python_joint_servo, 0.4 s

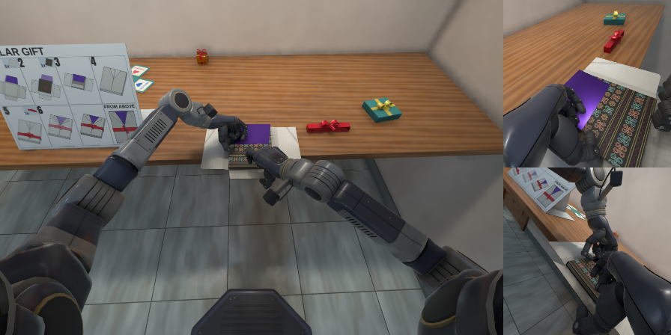R joints 55 41 -95 109 28 -44 23, 475 -11 27, 23 31 -92, 77 52 37, 32, tips 16 15 107, 16 79 108, 6 44 74, -10 40 66, -21 39 59. L joints 22 58 -58 53 84 -67 -15, 592 40 13, -33 -38 -86, -77 63 2, 18, tips 17 -24 107, 17 -71 108, 6 -44 74, -10 -41 66, -21 -39 60. Torso joints 507. Base. Head 0 54. Camera 105 0 558, 59 0 -81, 0 -100 0
right.servo_j([0.957, 0.711, -1.656, 1.908, 0.494, -0.761, 0.398])
right.gripper.move(0.032)
right.move_thumb(0.016, 0.015, 0.107)
right.move_index(0.016, 0.079, 0.108)
right.move_middle(0.006, 0.044, 0.074)
right.move_ring(-0.010, 0.040, 0.066)
right.move_little(-0.021, 0.039, 0.059)
left.servo_j([0.386, 1.019, -1.015, 0.929, 1.472, -1.164, -0.263])
left.gripper.move(0.018)
left.move_thumb(0.017, -0.024, 0.107)
left.move_index(0.017, -0.071, 0.108)
left.move_middle(0.006, -0.044, 0.074)
left.move_ring(-0.010, -0.041, 0.066)
left.move_little(-0.021, -0.039, 0.060)
torso.move(0.507)
base.move(0.000, 0.000, 0.000)
head.move(-0.003, 0.940)

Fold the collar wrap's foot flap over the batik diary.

right.servo_j([0.771, 0.711, -1.413, 1.861, 0.461, -0.975, 0.658])
right.gripper.move(0.031)
right.move_thumb(0.016, 0.016, 0.107)
right.move_middle(0.006, 0.044, 0.075)
right.move_ring(-0.010, 0.040, 0.067)
right.move_little(-0.021, 0.039, 0.060)
left.servo_j([0.378, 1.021, -1.017, 0.912, 1.471, -1.165, -0.264])
left.gripper.move(0.021)
left.move_thumb(0.017, -0.023, 0.106)
left.move_index(0.015, -0.076, 0.111)
left.move_middle(0.006, -0.044, 0.073)
left.move_little(-0.022, -0.039, 0.060)
